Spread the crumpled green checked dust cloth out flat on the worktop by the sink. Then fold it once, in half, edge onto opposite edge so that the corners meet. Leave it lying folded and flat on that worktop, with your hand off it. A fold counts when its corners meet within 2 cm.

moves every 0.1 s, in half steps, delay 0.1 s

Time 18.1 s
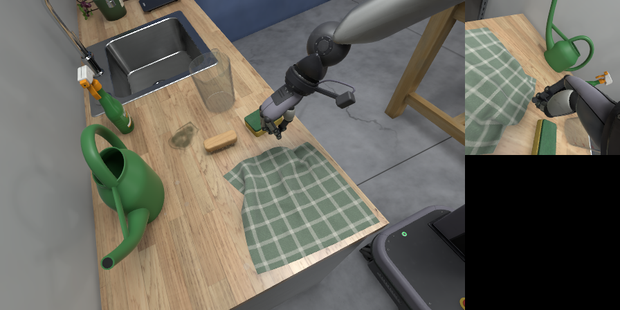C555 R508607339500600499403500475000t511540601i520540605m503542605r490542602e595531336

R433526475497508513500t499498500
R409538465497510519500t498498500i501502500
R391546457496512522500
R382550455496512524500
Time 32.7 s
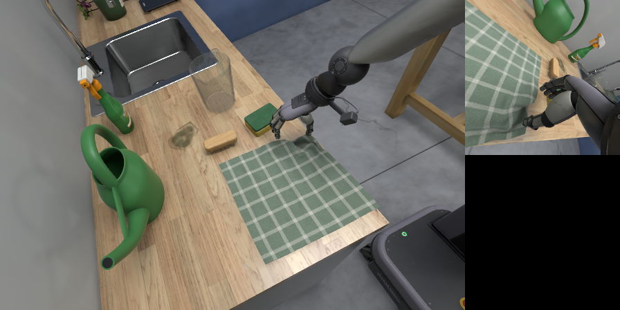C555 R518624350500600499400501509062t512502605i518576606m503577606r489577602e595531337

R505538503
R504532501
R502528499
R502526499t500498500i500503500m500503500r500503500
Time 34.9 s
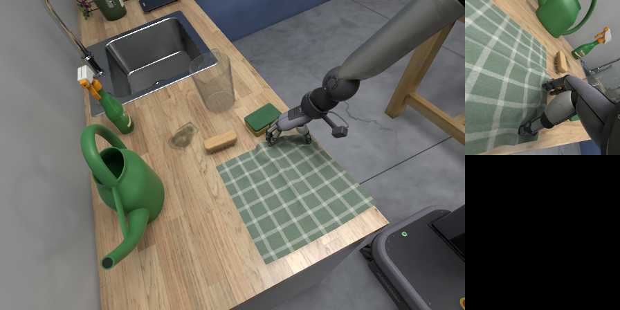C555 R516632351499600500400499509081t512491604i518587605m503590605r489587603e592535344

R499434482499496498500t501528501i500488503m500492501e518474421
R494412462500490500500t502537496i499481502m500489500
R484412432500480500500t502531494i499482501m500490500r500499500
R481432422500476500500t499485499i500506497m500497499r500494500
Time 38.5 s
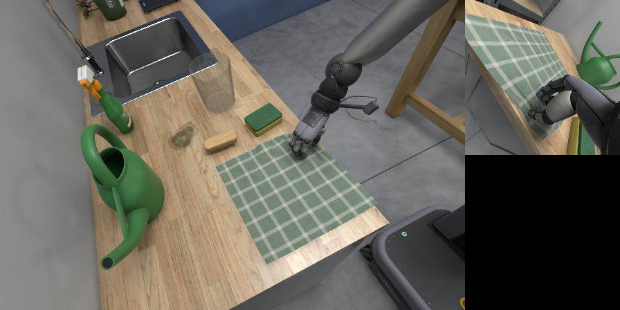C555 R527632343500600500422500437024t512520604i518556605m504556605r489555602e597537361

Ri500495500m500495500r500494500
Rt500504500i500494500m500495500r500495500
Rt500504500i500494500m500495500r500495500
Rt500505500i500494500m500495500r500495500
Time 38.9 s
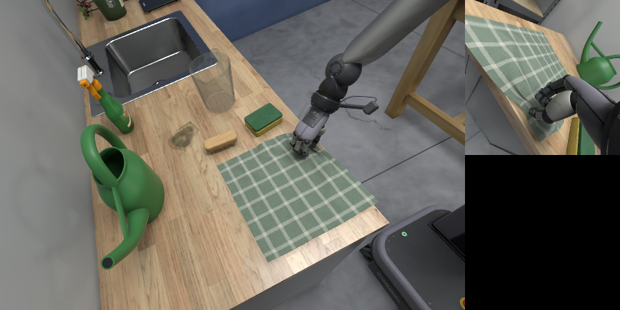C555 R527632343500600500422500437015t512523604i518550606m504550605r489548602e597537361

Rt500505500i500494500m500495500r500495500
Rt500505500i500494500m500495500r500495500
Rt500505500i500493499m500495500r500495500
Rt500505500i500493498m500495500r500495500
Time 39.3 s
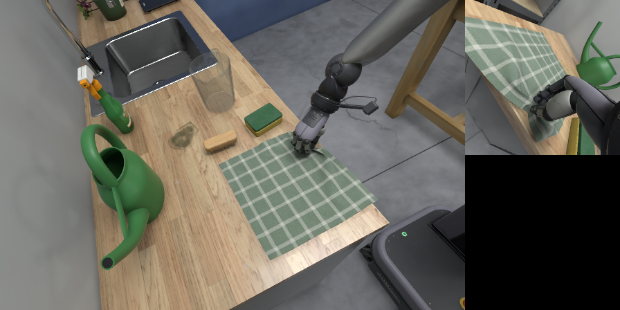C555 R527632343499600500422500437004t512527605i518543606m504544605r489542602e597537361

Rt501506500m500495500r500496500
Rt501506500m500495500
Rt501509497i499495498m500498498
Rt503523491i498487494m500493496
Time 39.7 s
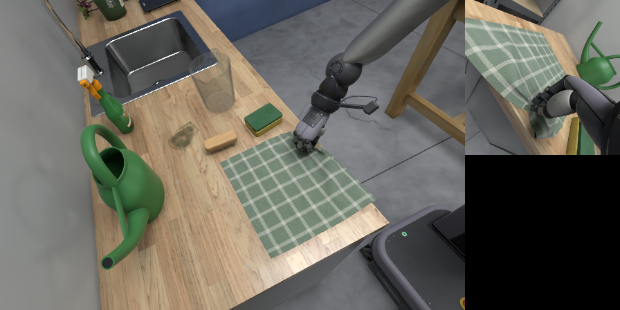C555 R528632343500600500422500437000t512529605i518540605m504540606r489538602e597537361

Rt505534482i497480489m501490494
R499504498t506537479i497479487m501489494
R497494497
R495478495
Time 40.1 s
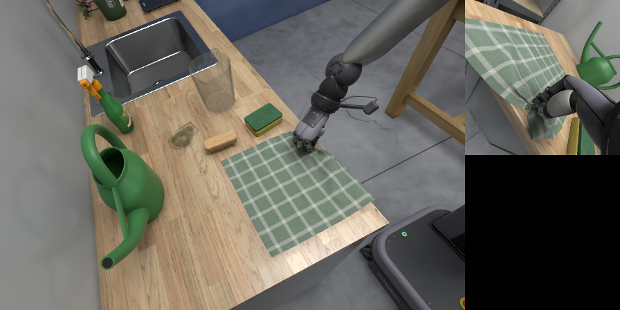C555 R527632343500600500422500437000t512532604i518540605m504539605r489538602e597537361

R492462492
R491446488
R491444490t506533480
R491448490i496479488
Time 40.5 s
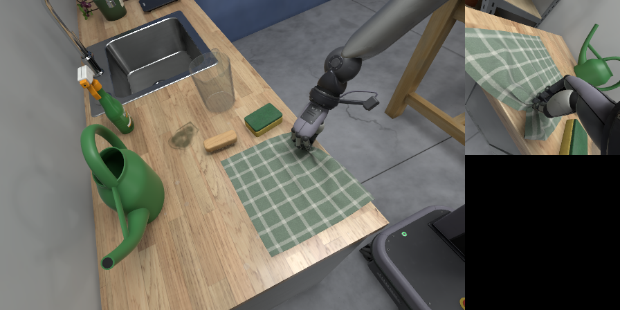C555 R526625342500600500422500437000t512533604i518540605m504540605r489538602e599533357

R494466493
hold
Ri496479488
hold
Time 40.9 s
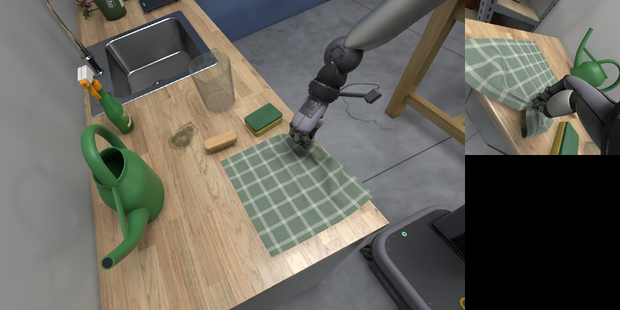C555 R525621341500600500422500437000t512533604i518539605m504540605r489538602e600532355

R502496499
hold
hold
R504502499500506500500
R508504500500512500500
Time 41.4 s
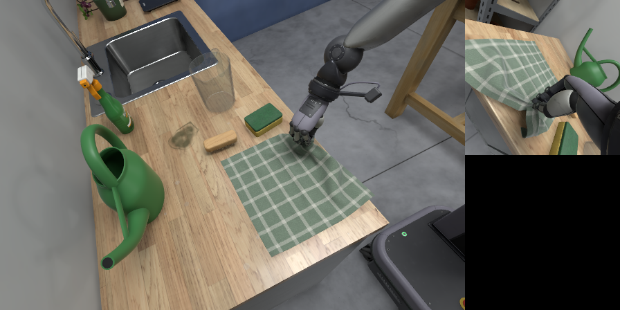C555 R525621342500600500422500437000t512533604i518539604m504540605r489538602e600531355

R511506503500518500500
R513508503500522500500
R514508505500522500500
R514510505500524500500
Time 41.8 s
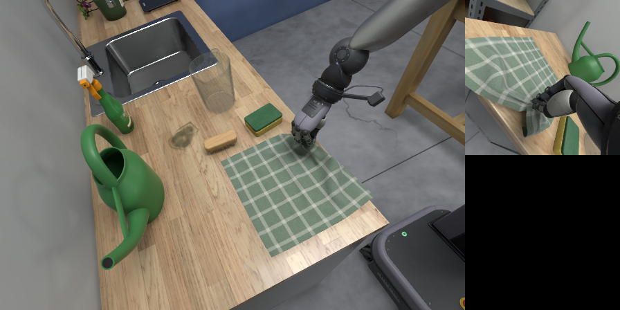C555 R527622342500600500416500446000t512533604i518539604m504540605r489538602e601530355

R514510505500524500500
R514510505500524500500
R516512504500524500500
R516514504500524500500
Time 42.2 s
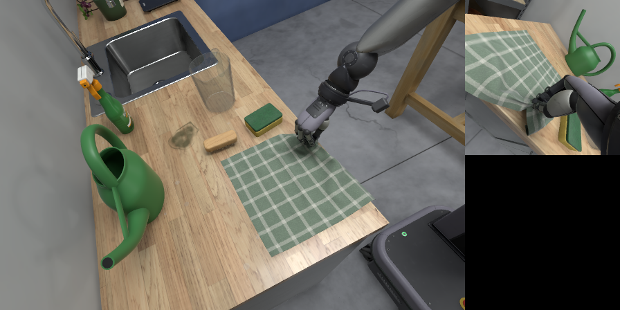C555 R528624343500600500410500457000t512533604i518539604m504540605r489538602e603530356

R514518505498524499500
R514522505495522497500
R509530504493518496500
R509534502489514497500
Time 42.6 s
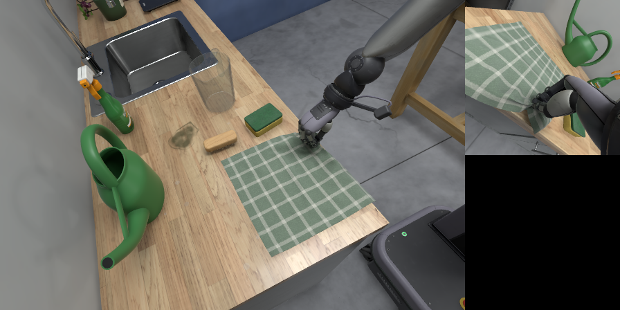C555 R530628344501600497405500469000t511534604i518539604m504540605r489538602e603531358

R504526501
hold
R502504499
hold
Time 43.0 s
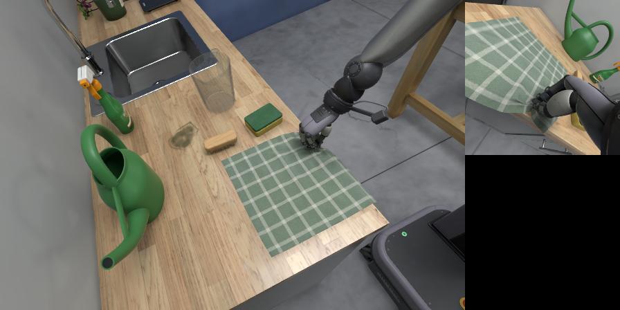C555 R531631344501600493404500472000t511534604i518539604m504540605r489538602e602533362

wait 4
R500500500
hold
hold
hold
R501500498
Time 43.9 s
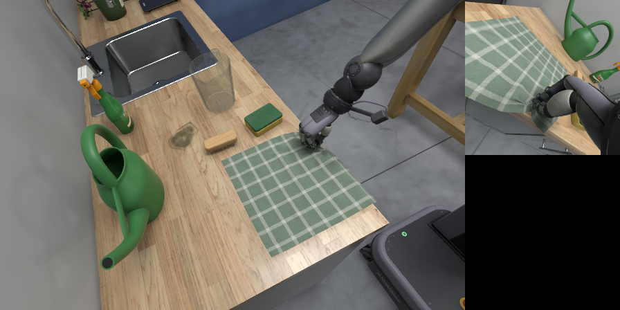C555 R531631344501600494404499472000t511534604i518539604m504540605r489538602e602534363

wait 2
R501504498506500500500
R501508496513500503500t506532481
R499508496513500503500t504525487i498486492m500494495r500503500
R495506495t502511496i499497498m499501498r500506500
R493506496t501494500i500509500m499511500r500510500
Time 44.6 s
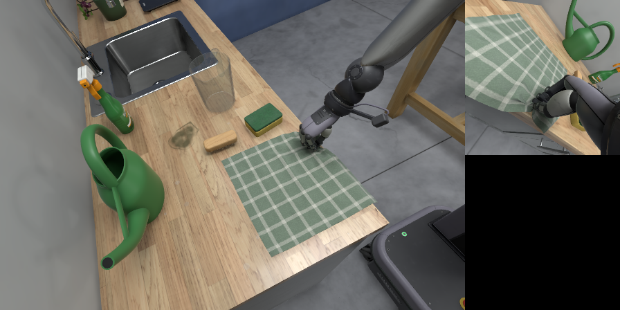C555 R531632344500600499404500472000t511534604i518540605m504541605r489539602e602533361

R491504496t501496501i500508500m499507500r500507500
R491504496t502487502i500515500m500514501r500510500
R491502496t502491501i500512500m500510501r500506500
R490504494t502485501i499516500m500516501r500510500
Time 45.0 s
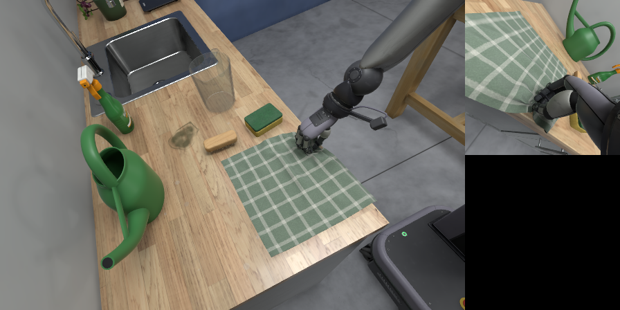C555 R529632344500600500404500472010t512529604i518552605m503551604r489550602e600534360

R490504494i500506500m500510500r500505500
R491504496t502484500i500505501m501514500r500509500
R493500496t502485500m501511500r500507500
R495486497t501487499m500505500
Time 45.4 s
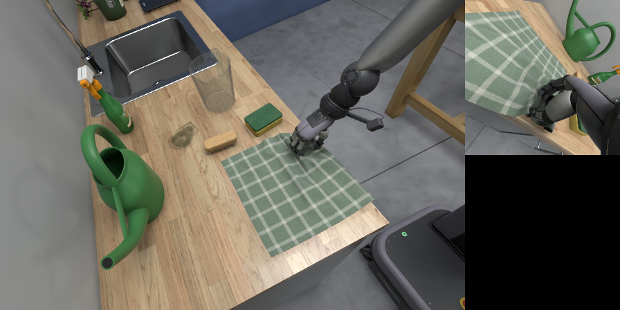C555 R528632343500600500404500472033t513517604i518561605m504566604r489559602e599534358

R496466495i500503501m500500501
R489438484501498502500t499510499i500496499m500499500r500498500e515462432
R480418466501496502500t500528496i500488497m500495499r500497500e513458403
R465420439501490502500t502539490i499481495m500491498
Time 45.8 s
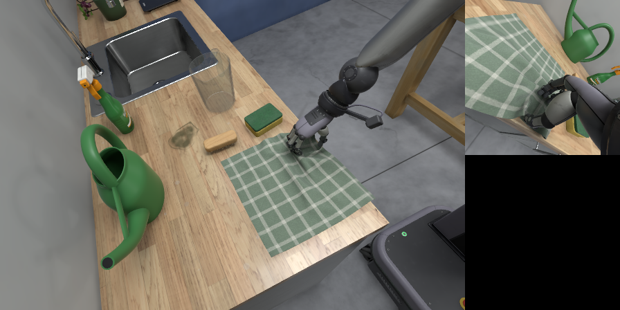C555 R526627342500600500404500472038t513513603i518560605m504568605r489562602e601529350

R452434414500486500500t499498502i500499501m499494501r500496500
R441450398500482500500t499490503r500496500
R437460389500482500500t499495503i500501501m500499501r500495500
R435470385500482500500t500498501i500500501m500497500
